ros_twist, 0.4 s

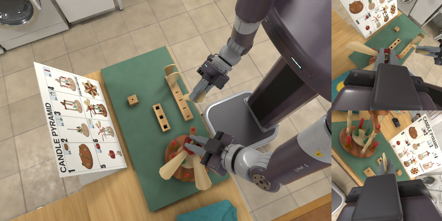R 422 0 213, 80 31 -52, 60 -40 69, 7. L 510 155 298, 44 -63 -64, -81 -58 1, 16. Camera 610 260 932, -10 -33 -94, -92 39 -4

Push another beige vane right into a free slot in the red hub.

right_twist: {linear: {x: -0.026, y: 0.153, z: 0.058}, angular: {x: -0.82, y: -0.60, z: 1.14}}
right_gripper: {position: 0.000}
left_twist: {linear: {x: -0.002, y: 0.000, z: 0.000}, angular: {x: 0.00, y: 0.00, z: -0.58}}
left_gripper: {position: 0.000}
